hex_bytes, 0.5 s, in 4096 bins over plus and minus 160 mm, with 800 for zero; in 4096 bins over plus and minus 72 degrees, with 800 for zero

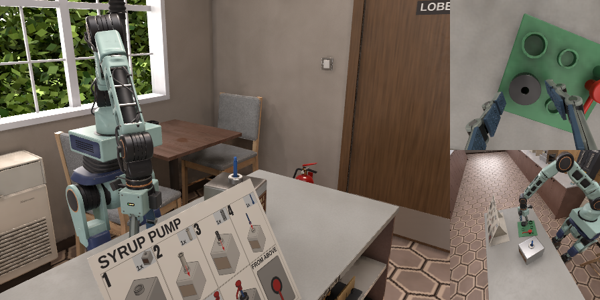R -214 543 859, 0 100 0, 26 0 97, 73. Camera 598, 0 30 95, 100 1 0

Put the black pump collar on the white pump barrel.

80180391E80080080077D
